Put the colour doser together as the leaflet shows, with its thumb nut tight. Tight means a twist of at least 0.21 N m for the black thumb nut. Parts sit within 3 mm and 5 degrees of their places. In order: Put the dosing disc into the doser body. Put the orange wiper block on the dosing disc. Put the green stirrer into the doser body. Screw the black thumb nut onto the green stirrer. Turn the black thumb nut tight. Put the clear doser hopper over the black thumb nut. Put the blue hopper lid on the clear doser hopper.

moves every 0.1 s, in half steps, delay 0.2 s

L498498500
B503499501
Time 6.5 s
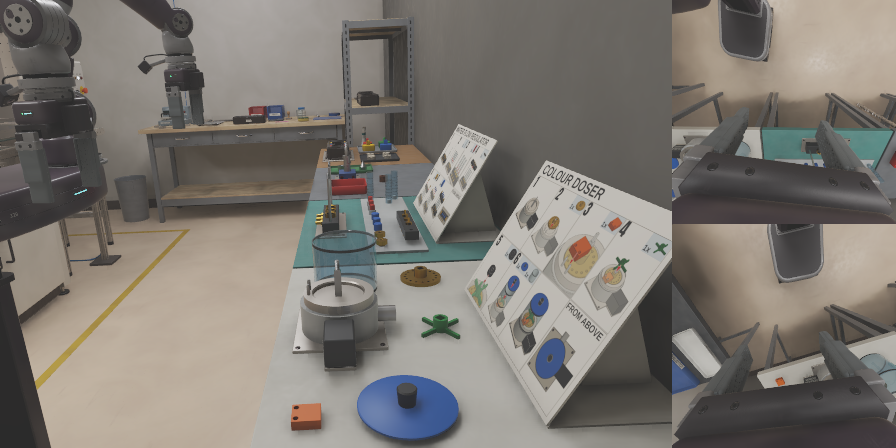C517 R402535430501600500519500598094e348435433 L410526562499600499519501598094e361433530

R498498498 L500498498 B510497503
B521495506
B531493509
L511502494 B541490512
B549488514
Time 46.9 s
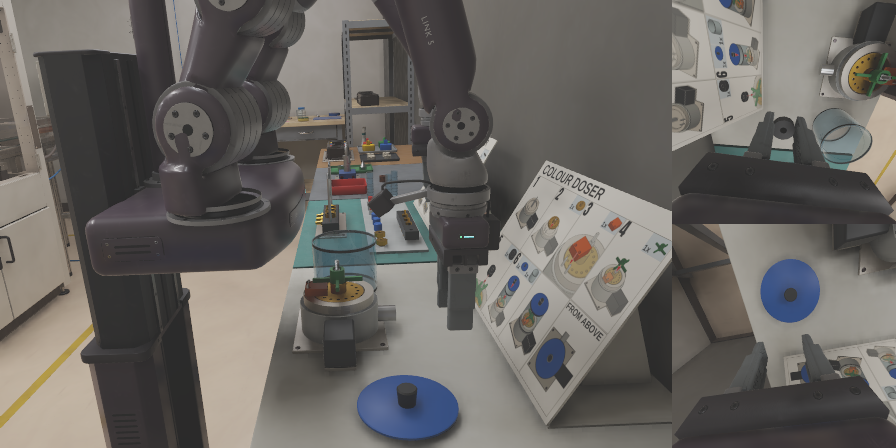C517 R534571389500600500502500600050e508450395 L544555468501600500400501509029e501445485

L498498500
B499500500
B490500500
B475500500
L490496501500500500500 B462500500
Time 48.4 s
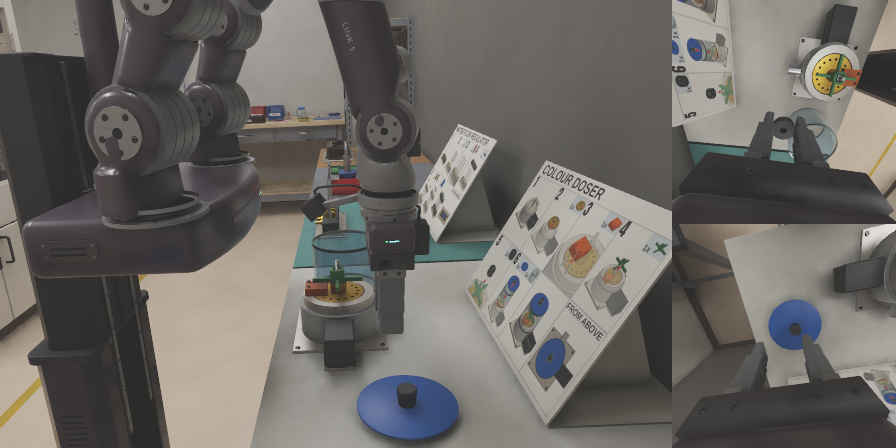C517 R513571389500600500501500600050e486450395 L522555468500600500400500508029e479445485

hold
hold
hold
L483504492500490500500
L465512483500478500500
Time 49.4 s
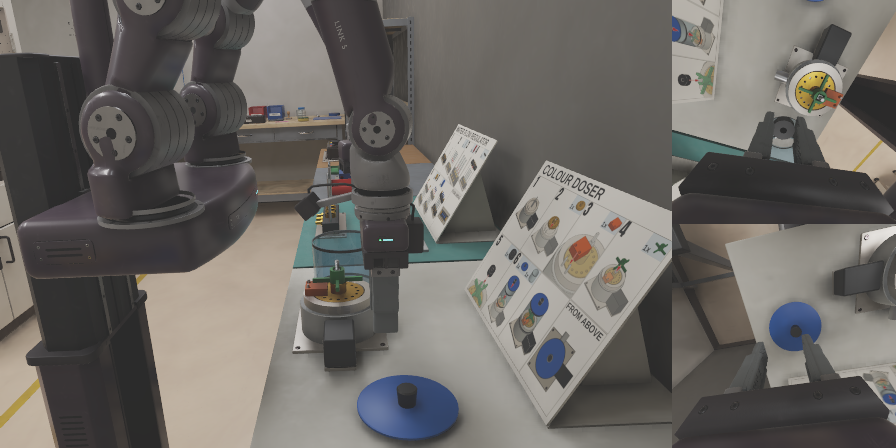C517 R513571389500600500501500600050e486450395 L509562460500600501403500476029e476446479

L445536467496462501500
L465528481498476500500
L485516492498490500500
L494510499498496500500
L496508501
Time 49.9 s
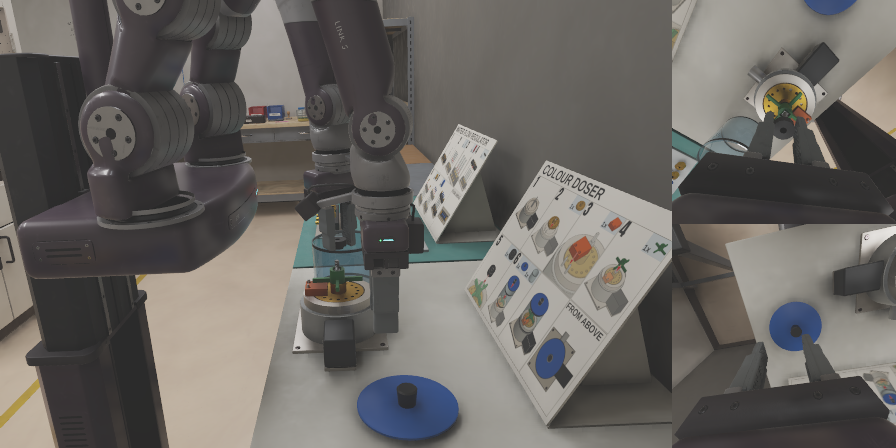C517 R513571389500600500501500600050e486450395 L498570453500600500414501450029e475449472

hold
L498502500500500500500
hold
hold
hold
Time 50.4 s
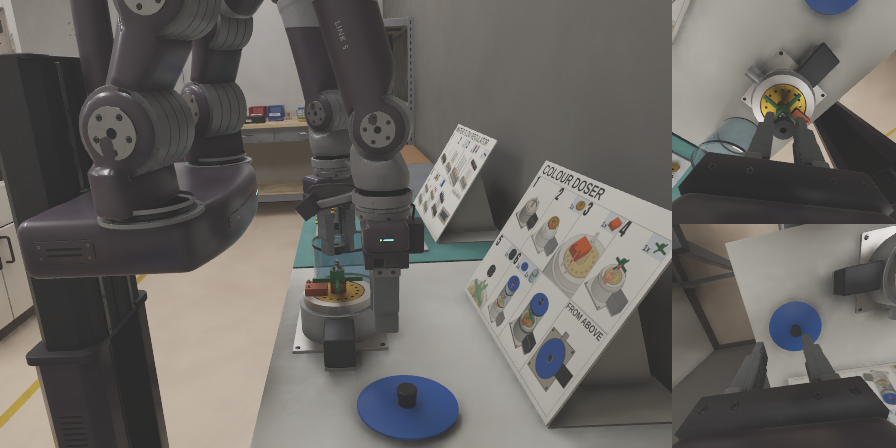C517 R513571389500600500501500600050e486450395 L497572453500600500414500449029e476451471

L497506505
L495512505
hold
L498502502
hold
hold
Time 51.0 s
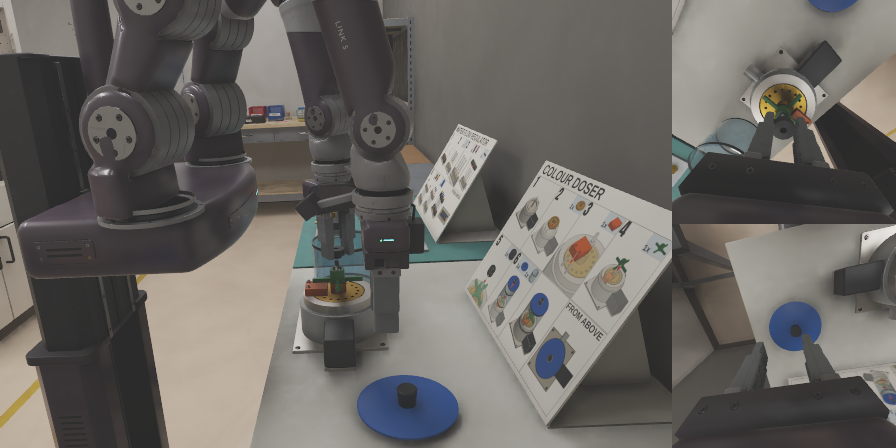C517 R513571389500600500501500600050e486450395 L497574453500600500414500449029e477452470

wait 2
L496502503
L496504503
L498506502
L498506502
L498506500
L498506500
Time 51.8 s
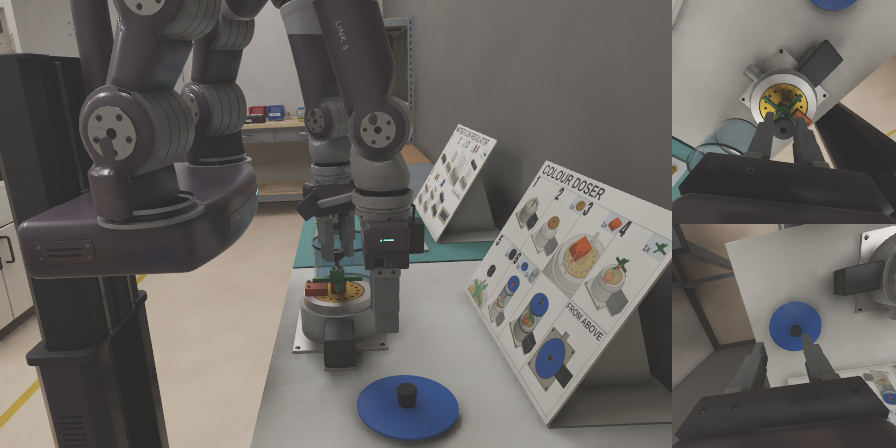C517 R513571389500600500501500600050e486450395 L497575453500600500414500449029e478453470

hold
hold
hold
L498504502
L498508502
L498508502
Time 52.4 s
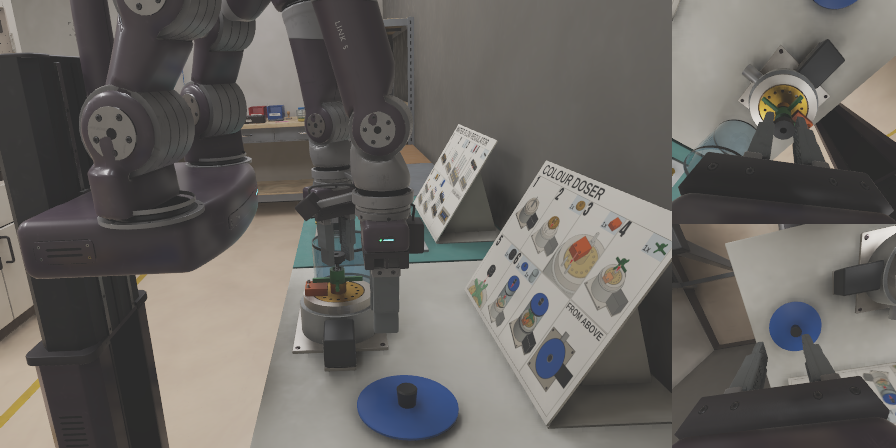C517 R513571389500600500501500600050e486450395 L497577453500600500414500449029e478454469

L496506501500508500500
L496504501500548500500
L494502499500590498500
L494502501500610498500
L494502501500616500500
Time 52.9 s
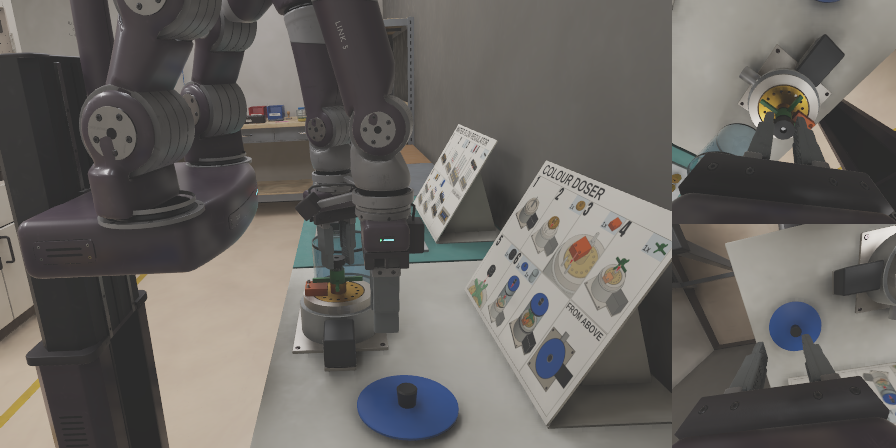C517 R513571389500600500501500600050e486450395 L497578453500600500404500470029e479455468

L494502501502618500500
L494502503500616498500
L494502503500616498500
L494502503502616498500
L496502503502616500500
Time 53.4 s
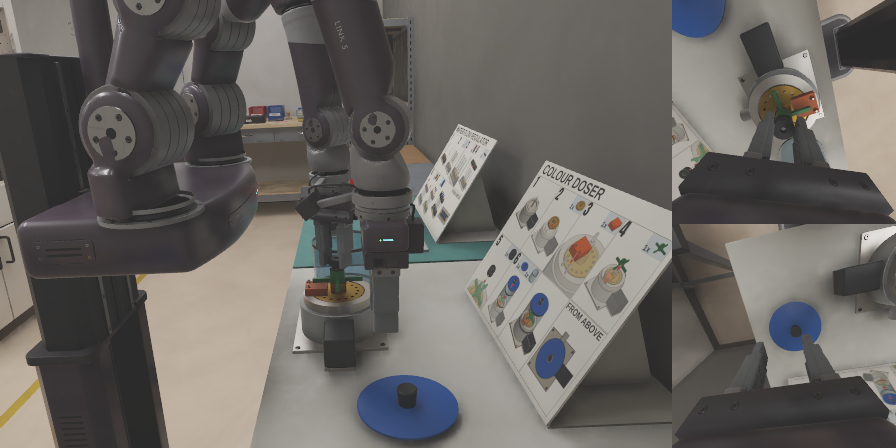C517 R513571389500600500501500600050e486450395 L496578454500600500428500569029e479455468

L496502503500616500500
L497502505500616500500
L499502504502618498500
L498502502502616498500
L498502502502616500500
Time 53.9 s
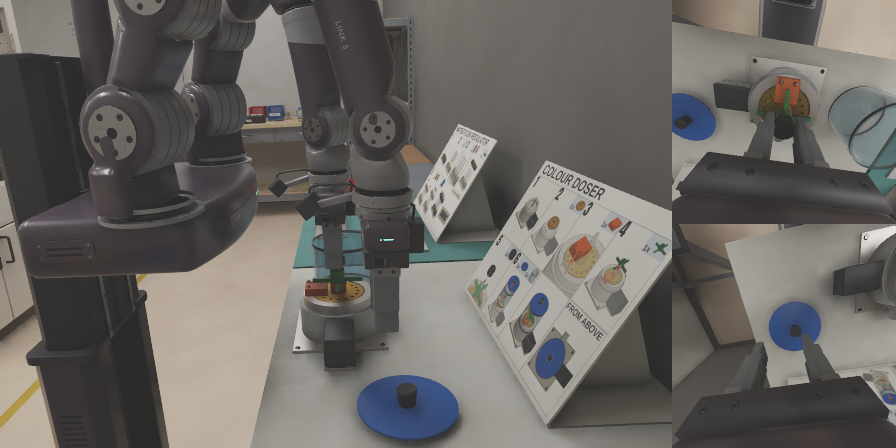C517 R513571389500600500501500600050e486450395 L496578455500600499526501596029e479455469

L500502502502616500500
L500502502502616498500
L500502500502618498500
L500502500502618498500
L500502500502616498500
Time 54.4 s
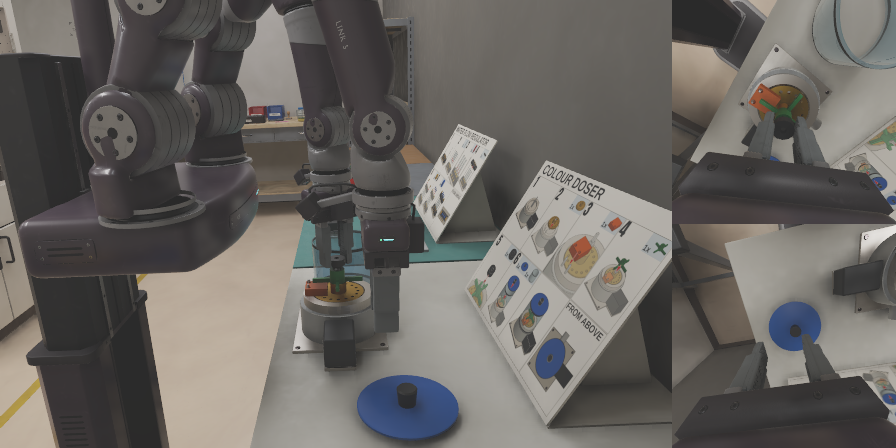C517 R513571389500600500501500600050e486450395 L496578455500600499597500523029e479455469

L500502498502616498500
L500502498502618498500
L500502498500616498500
L497502496500616498500
L497502496500616498500
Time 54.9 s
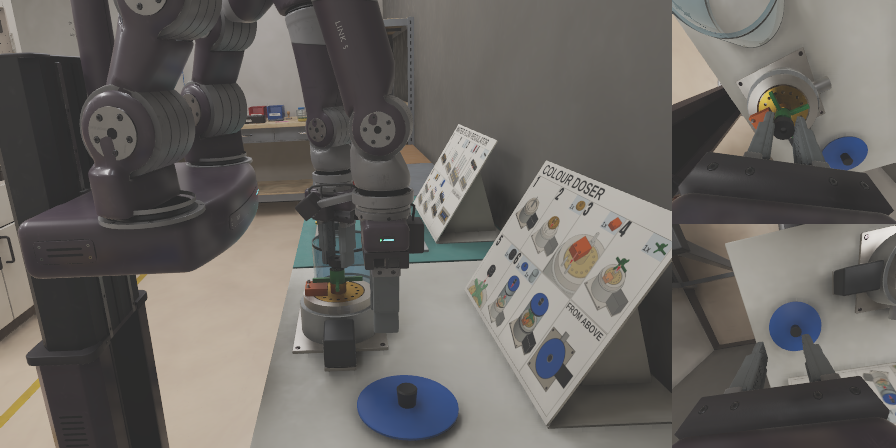C517 R513571389500600500501500600050e486450395 L498579455500600500566500425029e480455469

L497502496500618500500
L495502497500608500500
L496502499500570500500
hold
hold
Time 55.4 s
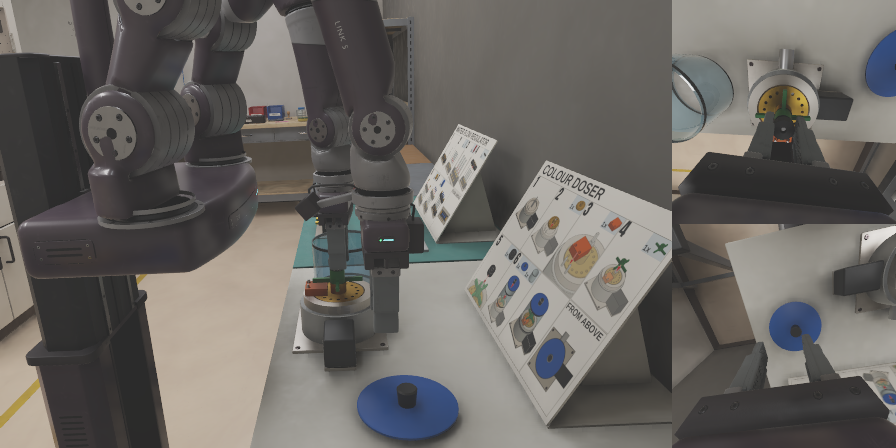C517 R513571389500600500501500600050e486450395 L498579454500600500472500404029e480455469

hold
L496502501500478500513
L496502501500450500500
L496502501500420500500
L496498503498398500500
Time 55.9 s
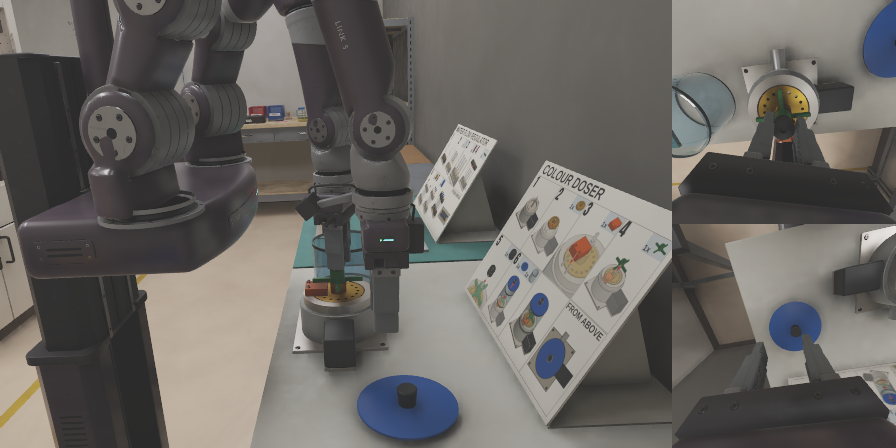C517 R513571389500600500501500600050e486450395 L498579454500600500473500404034e480455469

L496498503498388500500
L498498502500384500500
L498498502500384500500
L496498501498384500500
L496500501498386500500
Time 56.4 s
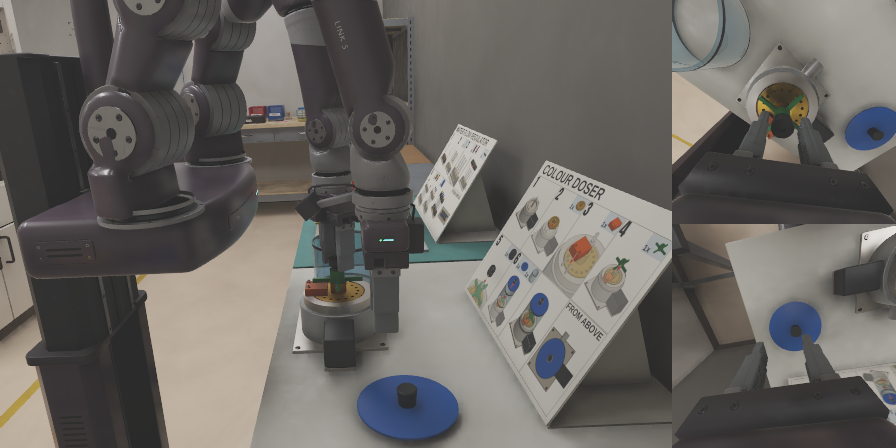C517 R513571389500600500501500600050e486450395 L497579454500600500569500427042e479455469

L496500503500386502500
L496498503498384502500
L496498503498386500500
L496498503500386500500
L496498501500384502500
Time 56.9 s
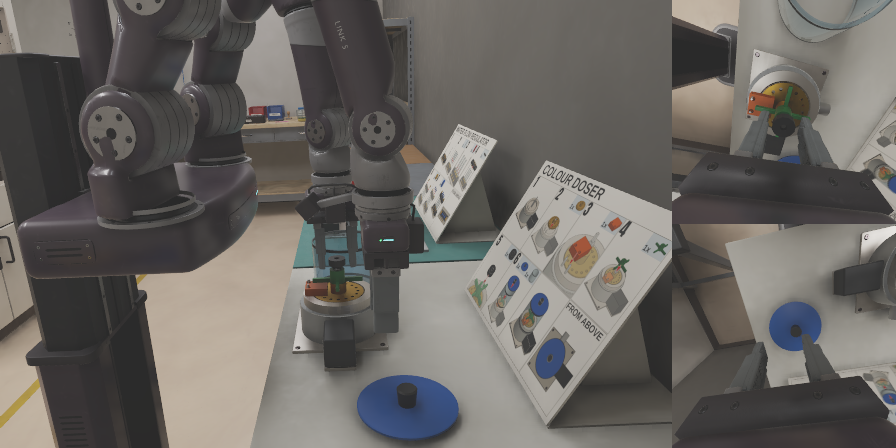C517 R513571389500600500501500600050e486450395 L497579454500600500599500516042e479455469

L498498500498386500500
L498500502498384500500
L498500502498386500500
L498498502498386500500
L498498500498384500500
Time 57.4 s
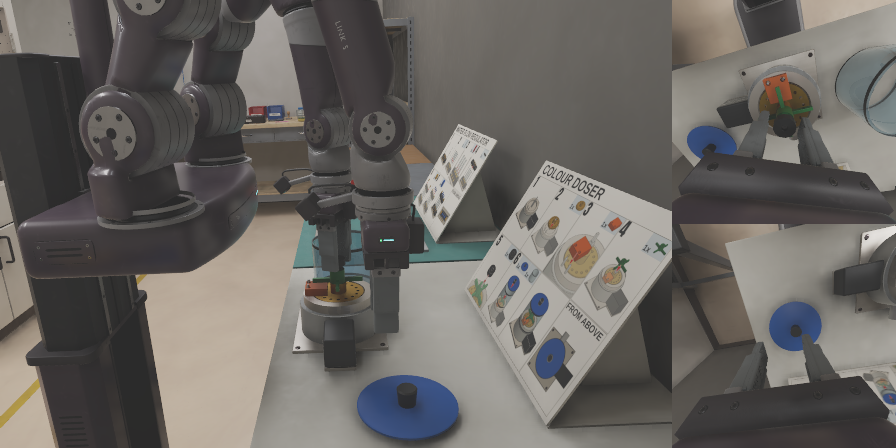C517 R513571389500600500501500600050e486450395 L497579454500600500523500597042e479455469

L496498501498384500500
L496498503500386502500
L498498502500384502500
L500498500498386500500
L498498500498386500500
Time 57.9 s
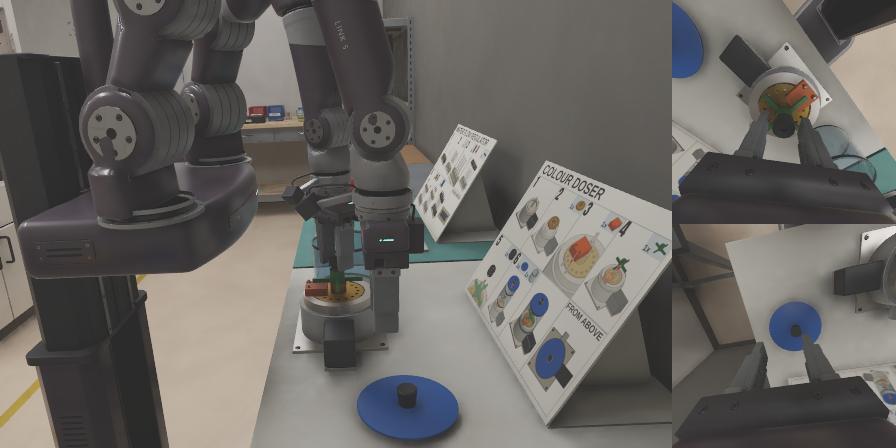C517 R513571389500600500501500600050e486450395 L497579454500600500425500566042e479455469

L496498503500386500500
L496500503500394500500
L498500502500432500500
hold
L498498500500496498500
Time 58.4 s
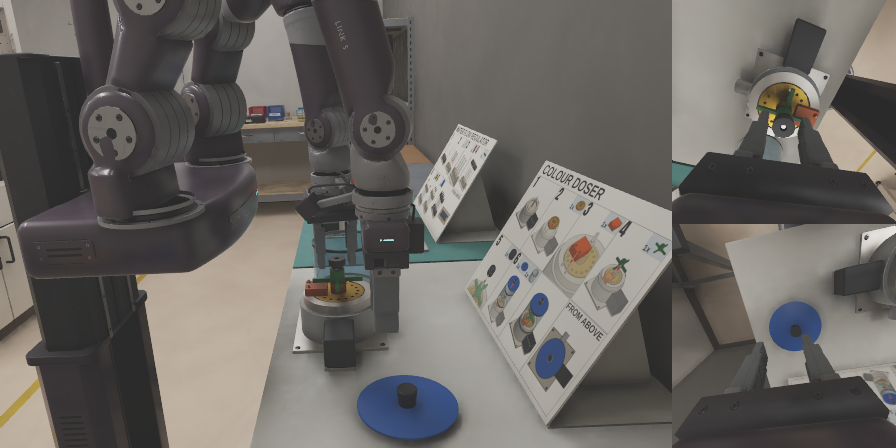C517 R513571389500600500501500600050e486450395 L496579454500600500402500479042e479455469

hold
hold
L498498502500524500477
L498498502500552500500
L498500502500580500500
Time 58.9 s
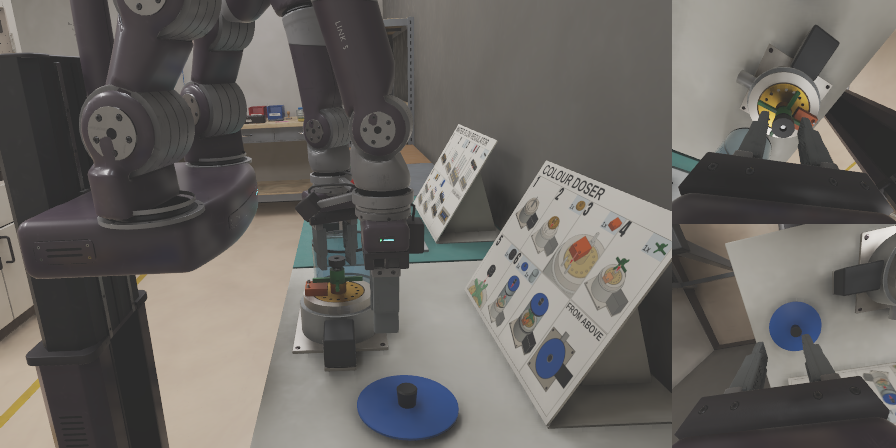C517 R513571389500600500501500600050e486450395 L497579454500600500405500468042e479455469

L496500503500602500500
L498500502500612500500
Re498500500 L498500502502614498500e505498495
L498500502502616498500
L498500502500616498500
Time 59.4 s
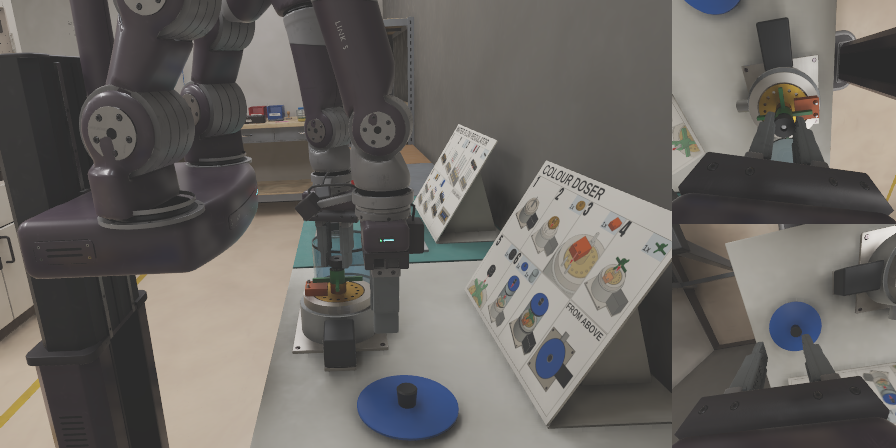C517 R513571389500600500501500600050e486450395 L497579454500600500414500552027e479455469

L498500502500616498500
L498500502502616498500
L498500500502614498500
L498500500500614498500
L498500500500616500500
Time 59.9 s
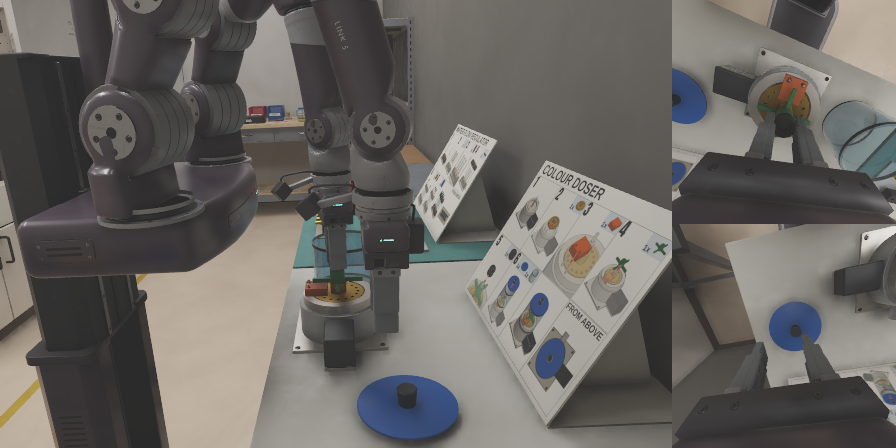C517 R513571389500600500501500600050e486450395 L497579454500600500506500600027e480455469

L498500500502616498500
L498500500500614498500
L498500500502614498500
L498500500502616498500
L498500500502616500500
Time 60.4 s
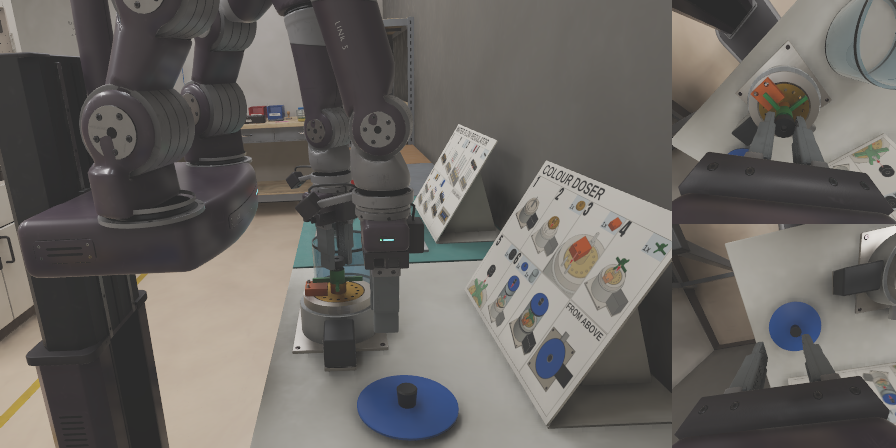C517 R513571389500600500501500600050e486450395 L497579455500600499590501543027e480455469

L498500500502614498500
L498500498500616498500
L498500498500616498500
L498500498500616498500
L498500500500614498500
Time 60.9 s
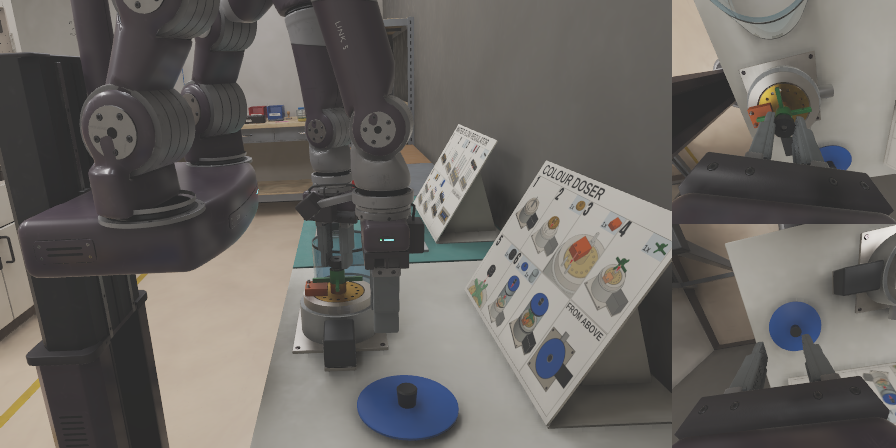C517 R513571389500600500501500600050e486450395 L497579455499600500580500441027e480455469

L496500501500614498500
L496500501500616498500
L496500501500608498500
L496500501500566498500
L496500501500524498500
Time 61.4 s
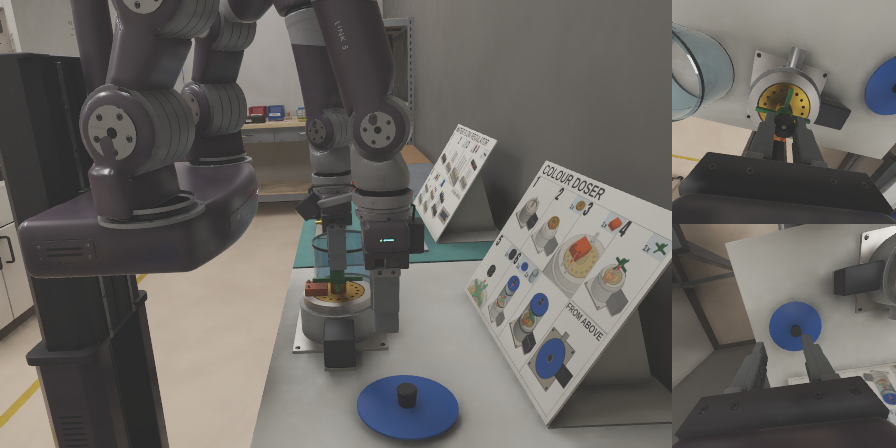C517 R513571389500600500501500600050e486450395 L497579454499600500496500400027e480455469

hold
hold
L496500501498476500515
L496500501498448500500
L498498500498418500500
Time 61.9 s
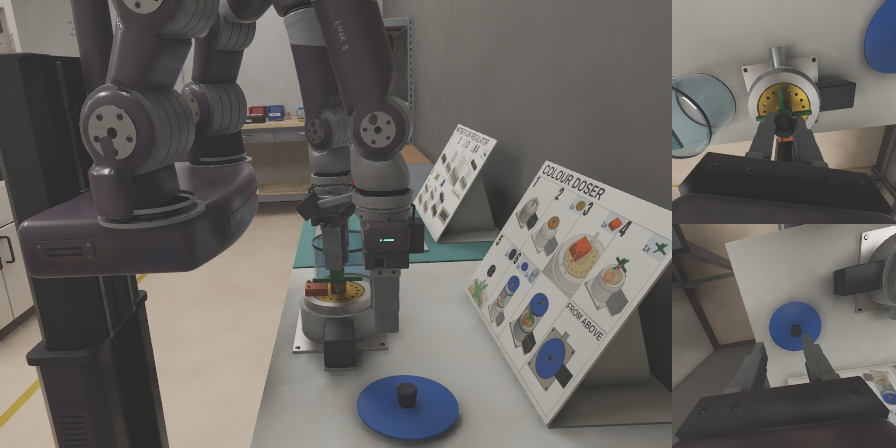C517 R513571389500600500501500600050e486450395 L497579454500600500469500405027e479455469

L500498500500396500500
L500498502500388500500
L498500502498386500500
L498498502498384500500
L498498500498386502500
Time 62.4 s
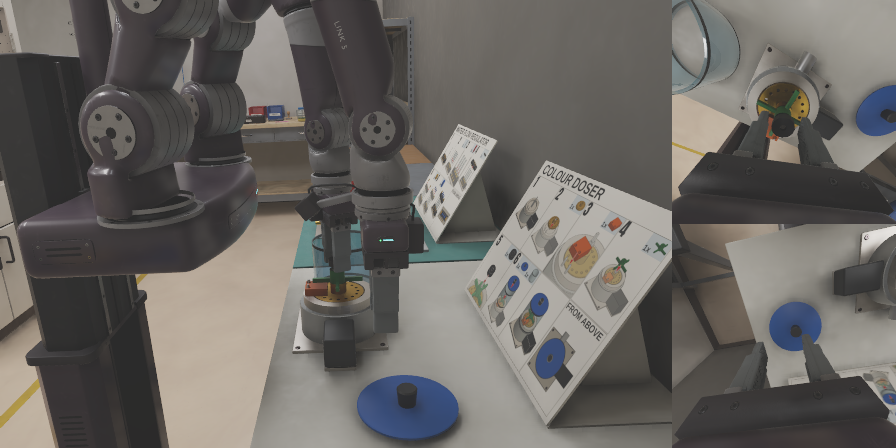C517 R513571389500600500501500600050e486450395 L497579454500600500551500414042e479456469

L498498500500386502500
L498500502500386500500
L498500502500386500500
L498498502498384500500
L498498500498386500500
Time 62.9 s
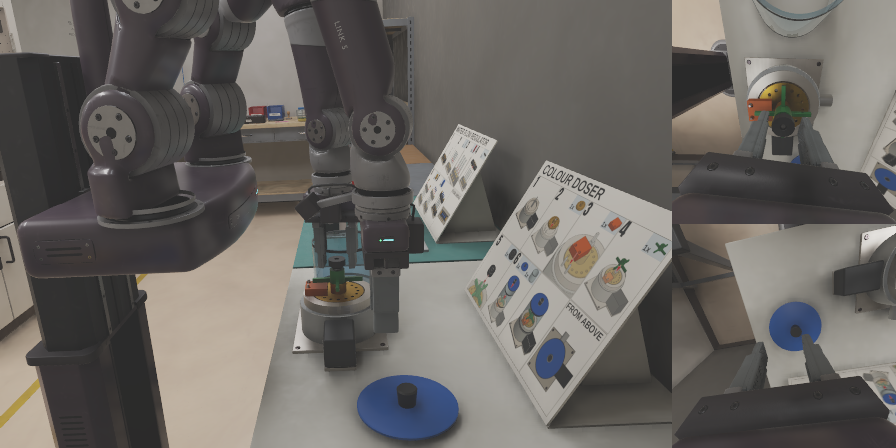C517 R513571389500600500501500600050e486450395 L497579454500600500600500504042e480456469

L498498500498386502500
L498498500498384502500
L498498502500384500500
L498500502500386500500
L498500502498386500500
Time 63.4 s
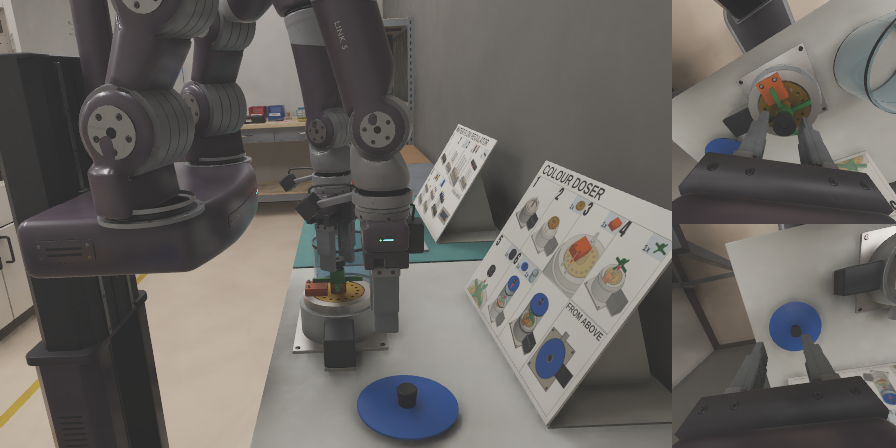C517 R513571389500600500501500600050e486450395 L497579454500600500544500590042e480455469

L498498502498386500500
L498498500498384500500
L498498500498386500500
L498498502498386502500
L498498502498384502500
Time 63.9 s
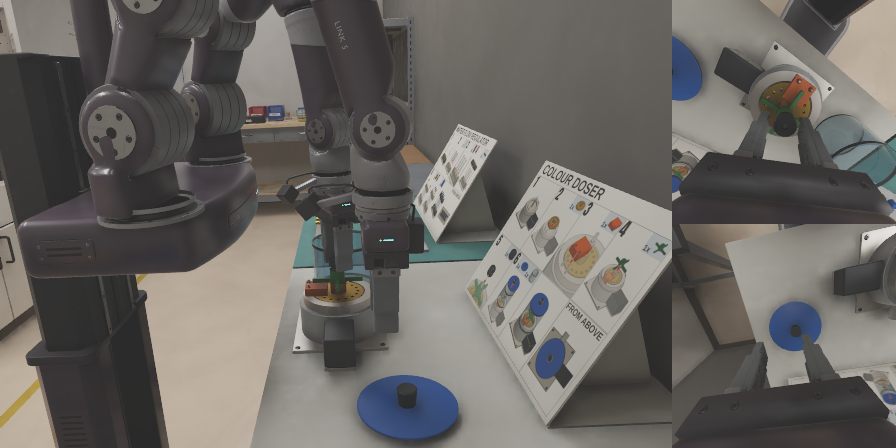C517 R513571389500600500501500600050e486450395 L497579454500600500442500581042e479455469

L496500501500384500500
L496500501500386500500
L498498502500394500500
L498498502500432500500
L498498502500476500500
